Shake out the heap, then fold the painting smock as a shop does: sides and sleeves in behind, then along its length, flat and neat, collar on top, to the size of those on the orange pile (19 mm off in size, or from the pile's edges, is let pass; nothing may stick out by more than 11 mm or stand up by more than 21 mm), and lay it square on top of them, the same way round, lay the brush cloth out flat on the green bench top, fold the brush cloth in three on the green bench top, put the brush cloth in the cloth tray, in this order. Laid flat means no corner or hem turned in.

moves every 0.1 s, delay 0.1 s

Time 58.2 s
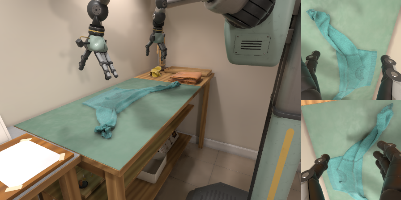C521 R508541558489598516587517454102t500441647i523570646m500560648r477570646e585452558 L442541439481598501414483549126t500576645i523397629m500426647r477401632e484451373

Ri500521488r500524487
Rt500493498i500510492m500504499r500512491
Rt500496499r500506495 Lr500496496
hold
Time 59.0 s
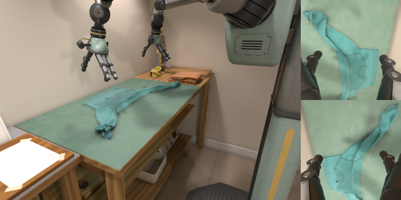C521 R503544555489598518592517464120t500430646i523603629m500568647r477602630e582453557 L442544443480598500420483558121t500571645i523397629m500432647r477402633e483452376

R478519485505484498500t500509500m500489500 L499518523496516503500t500490500m500510500
R480517485505484498500t500507500m500489500e473505483 L499517523496516503500t500492500m500511500
R480517485505484499500t500506500m500489500 L500517522496516503500t500494500m500511500
R479517486505485499500t500506499m500489500 L500517521496515503500t500494500m500511500
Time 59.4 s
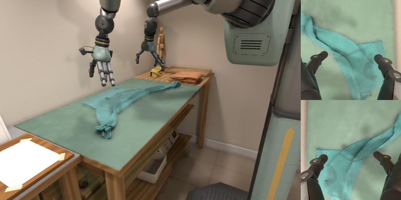C521 R493553549487597522598515488096t500440646i523603629m500554647r477602630e570455550 L440553454476597499437485576097t500560646i523397629m500445647r477402633e482455388

R479518485505485498500t500507499m500489500 L500518522496515503500t500494500m500511500
R478518485505485498500t500508499m500489500 L500518522496515503500t500493499m500511500
R478518485504485498500t500508500m500488500 L500519521496516503500t500492499m500512500
R479517486504484498500t500509500m500488500 L500517521496516504500t500491500m500512500e501517524
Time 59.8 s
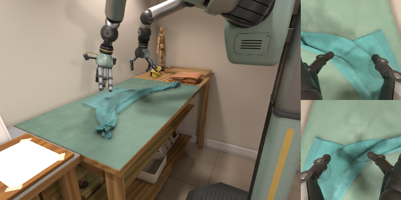C521 R483561543485596526598512513076t500448645i523603629m500541647r477602630e559459542 L440561464472596499457489590078t500553645i523397629m500458647r477402633e482459400

R480517486505484498500t500509500m500495500 L500518521496515503500t500491500m500510500
R480517486505485499500t500509500m500495500e481519480 L500518521496515503500t500491500m500505500
R479517486505485499500t500509500m500497500 L499517521496515503500t500491500m500503500
R479517486505484498500t500510500 L499518522496516503500t500491500e503522521
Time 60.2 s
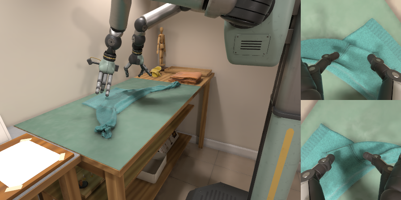C521 R474568538482594528594507533060t500456645i523603629m500533647r477602630e551465533 L439568472468595500477493597060t500545645i523397629m500468647r477402633e484465410

R478516486505484498500t500501500e483523479 L499517522496516503500t500490500
R479519485504485498500t500507499i500499501m500486497r500499501 L499518520496515503500t500497500i500501501m500507499r500496496
R486516489503489499500t500501500i500500499m500499500r500501499e489524484 L500513516497512503500t500490498i500504503m500519495r500498498e506518516
R494505494502494500500t500505500 L501505508t500498500i500500499m500499500r500495496
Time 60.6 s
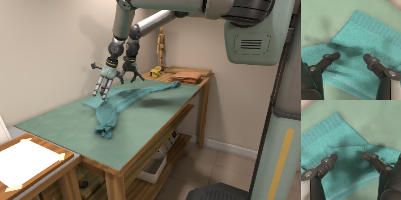C521 R463578531479593530582500557045t500463645i523602629m500525646r477602630e543474524 L438578483464593502504500600047t500536645i523398629m500472646r477402633e486473420

Rt500504500r500501499 Lt500497500i500499499m500494501
Ri500504496
R502499500t500502500i500504496
Rm500501500r500502498
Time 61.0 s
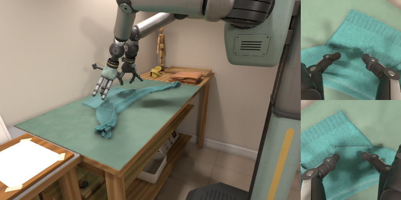C521 R462578531478593530580500560045t500467645i523599632m500530647r477601631e542476522 L438578484463593502506500600045t500533645i523397629m500470647r477399631e486475421

R500501500 L500501499
R499509501 L501509499e499513501
R498518501e496522495 L502517500
R497522501 L502522500e499525502
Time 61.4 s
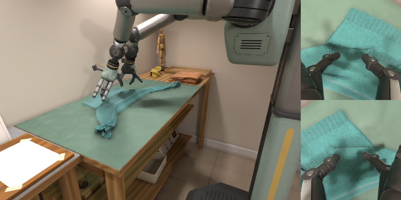C521 R461581531478593530580500559045t500468645i523599632m500530647r477601631e542478522 L438581484463593502506500600045t500532645i523397629m500470647r477398630e486477421

R498522501 L503522501
R499514501 L502514500
R501508499 L502507500e502512501
R502504500e499511497 L502504499
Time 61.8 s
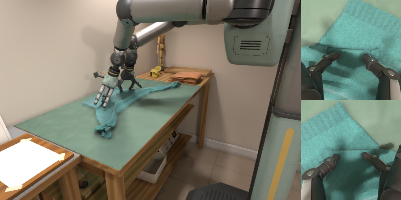C521 R460589532478593530580500559045t500468645i523599632m500530647r477601631e541486519 L438589484463593502506500600045t500532645i523397629m500470647r477398630e486485422

R502505499 L502505499
R501504500 L501503500
hold
hold
